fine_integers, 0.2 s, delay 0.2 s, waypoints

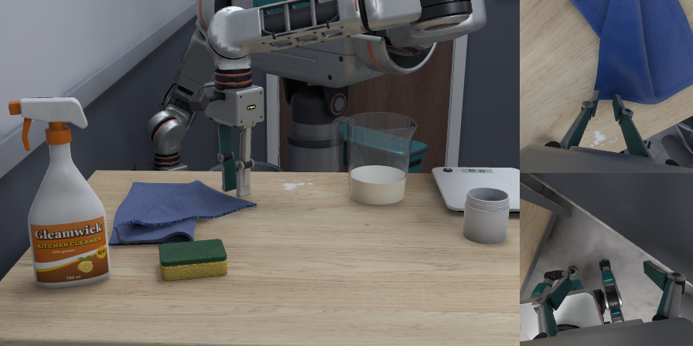R 330 -218 636, 0 0 -100, 0 -100 0, 144. L 514 284 940, 0 0 -100, -5 -100 0, 30. Camera 1301 1269 1394, -61 -72 -33, -76 65 -1
32967,-21790,63618,31416,0,2,14388,51423,28442,94022,-31407,715,15,3043

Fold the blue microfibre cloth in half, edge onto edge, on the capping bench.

32962,-21790,63613,31416,-1,-1,14393,51077,30430,92918,-31391,609,-23,3042
